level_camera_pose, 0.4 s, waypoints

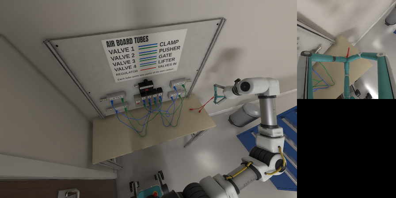R 479 634 482, -3 89 45, 47 41 -78, 0, tips 0 -6 168, 5 4 168, -4 4 168. Base. Head -16 53. Camera 865, 0 80 59, 100 1 0
R620658370497589545547541422000t500500500i500500500m500500500 B500500500 E500500

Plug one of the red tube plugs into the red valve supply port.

R613644364494583556546552428000t500507496i492495496m506495495 E500501
